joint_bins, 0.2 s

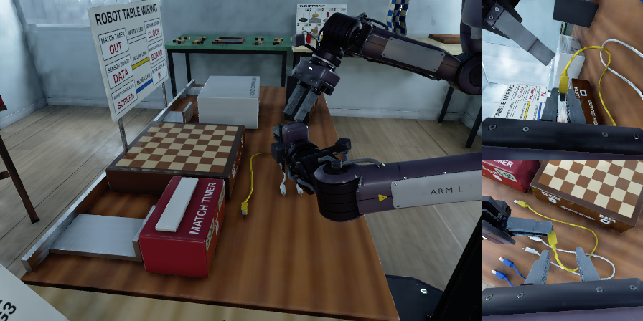R joints -13 -8 4 122 -59 -77 25, 431 -111 939, 44 25 -86, 49 -87 0, 40. L joints 0 3 -8 76 -62 4 -95, 465 -57 904, 36 -93 -9, -13 5 -99, 12. Torso joints 823. Base. Camera 459 613 1216, 12 -86 -50, -99 -14 -1

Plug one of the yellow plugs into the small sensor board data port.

135 136 128 126 101 131 159 89 129 128 127 126 128 130 124 0 128 128 128 128
